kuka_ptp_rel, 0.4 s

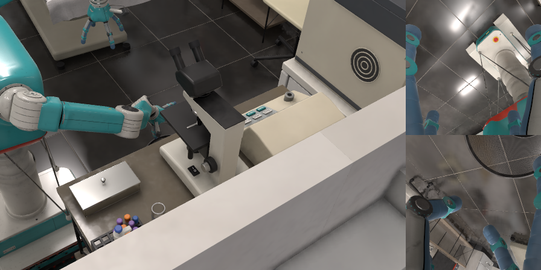R joints 68 30 -93 66 -143 35 155, 616 -139 547, 56 16 -81, -33 94 -4, 37, tips 0 -25 123, 79 0 120, 0 25 123, -86 0 117. L joints 119 22 -67 74 -70 102 -9, 416 -48 1011, 0 0 -100, 0 -100 0, 126, tips 0 73 123, 73 0 123, 0 -73 123, -73 0 123. Torso joints 290. Camera -147 -1365 2056, 42 53 -74, 82 -57 6

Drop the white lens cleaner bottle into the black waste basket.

R: PTP_REL {A1 1.85, A2 8.64, A3 4.47, A4 16.58, A5 -0.16, A6 9.53, A7 0.82}
R: GRIP(79.5)
R: SET_thumb({thumb_x 0.0, thumb_y -11.5, thumb_z 0.1})
R: SET_index({index_x 8.6, index_y 0.0, index_z -6.3})
R: SET_middle({middle_x 0.0, middle_y 11.5, middle_z 0.1})
R: SET_ring({ring_x -4.9, ring_y 0.0, ring_z -4.1})
L: PTP_REL {A1 -0.05, A2 0.04, A3 -0.01, A4 0.01, A5 -0.01, A6 -0.01, A7 -0.05}
